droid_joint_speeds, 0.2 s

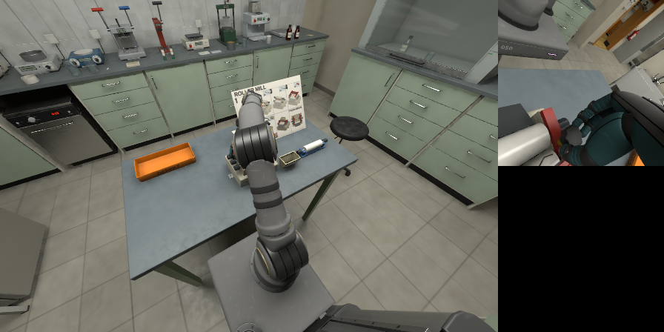R joints 3 36 -28 75 37 103 -146, 451 -80 141, 1 0 -100, -42 91 0, 24, tips 15 21 104, 18 58 105, 3 56 105. Torso joints 514. Base. Head -29 50. Camera 8 121 642, 56 -32 -76, -49 -87 0

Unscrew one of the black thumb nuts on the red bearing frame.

[-0.10, -0.70, -0.19, 1.05, 0.53, -1.13, 1.30, 0.62, -0.001, -0.016, 0.000, 0.000, 0.016, 0.000, 0.000, 0.018, 0.001, 0.000, 0.000, 0.000, 0.00, 0.00, 0.00]
